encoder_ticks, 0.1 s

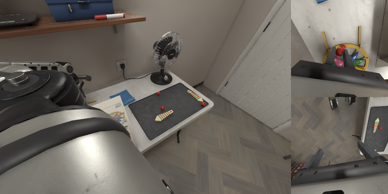R joints 104 32 -68 102 -71 115 -104, 385 -120 1201, 0 0 -100, 0 100 0, 110. L joints 89 122 -118 85 93 -62 106, 94 656 861, 0 0 -100, -58 -81 0, 24. Torso joints 459. Base. Head 49 46. Camera 93 61 1333, 46 52 -72, 75 -66 0
3227,2415,1270,3203,1236,3358,861,110,3064,3440,708,3016,3110,1347,3256,24,459,0,0,2048,2602,2570

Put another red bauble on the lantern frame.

3227,2416,1270,3203,1237,3359,861,110,3051,3488,707,2993,3126,1354,3248,0,459,0,0,2048,2601,2570
